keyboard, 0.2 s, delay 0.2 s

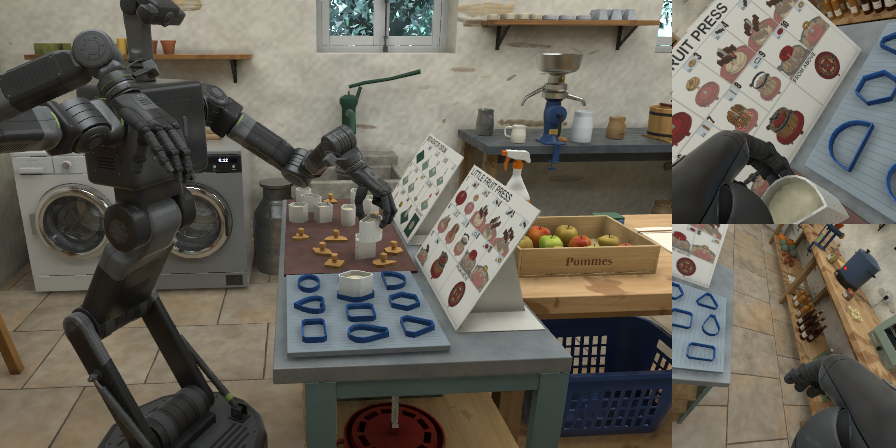R -308 225 970, 0 100 0, 90 0 -44, 96, tips 15 -12 123, 21 106 124, 4 106 125, -13 107 122, -28 104 102. L 97 448 1365, 0 100 0, -92 0 40, 39, tips 14 -18 124, 24 -72 125, 7 -73 125, -10 -43 56, -22 -42 51. Base. Camera 587, 0 32 95, 100 0 0

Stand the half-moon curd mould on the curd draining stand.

L> d14 f6 s32 q8 x15
